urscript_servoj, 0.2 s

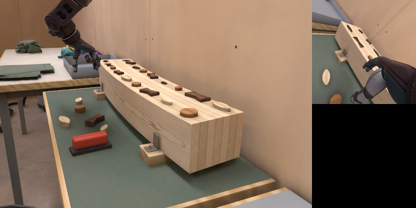R joints 58 72 -108 134 6 -73 108, 345 -257 923, 0 -1 -100, 94 -33 0, 69, tips 13 -2 104, 20 80 105, 5 80 105, -9 34 55, -18 33 50. Torso joints 791. Base. Camera -438 -1009 1126, 83 47 -31, 50 -87 1
servoj([1.0072, 1.2582, -1.8865, 2.3397, 0.1113, -1.2676, 1.8804])
rq_move(37)
set_thumb([0.013, -0.002, 0.104])
set_index([0.020, 0.080, 0.105])
set_middle([0.005, 0.080, 0.105])
set_ring([-0.009, 0.034, 0.055])
set_little([-0.018, 0.033, 0.050])
set_torso([0.791])
set_base([0.000, 0.000, 0.0000])

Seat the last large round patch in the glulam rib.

servoj([0.8565, 1.1939, -1.9230, 2.2559, -0.0568, -1.2602, 2.0131])
rq_move(35)
set_index([0.020, 0.081, 0.105])
set_ring([-0.009, 0.034, 0.056])
set_little([-0.017, 0.033, 0.050])
set_base([0.000, 0.000, -0.0001])
